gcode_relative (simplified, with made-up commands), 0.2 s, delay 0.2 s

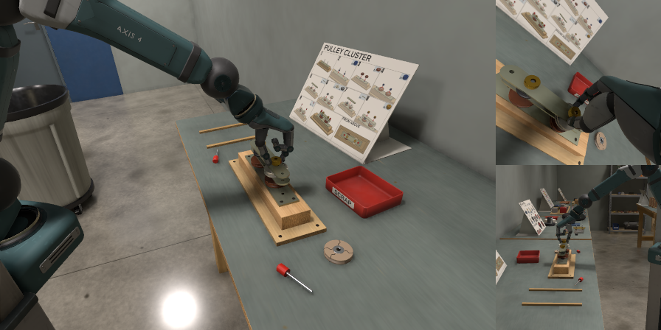R 325 -507 130, 0 0 -100, 44 -90 0, 9, tips 12 30 124, 18 64 126, 7 45 69. Base. Camera -323 -593 505, 84 20 -51, 19 -98 -7

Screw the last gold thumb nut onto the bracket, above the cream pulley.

G91 G1 X0.0 Y0.0 Z0.0 A0.0 B0.0 C0.0 S15.5
M100 (thumb) -1.9 -10.3 1.8
M100 (index) -1.6 9.7 1.6
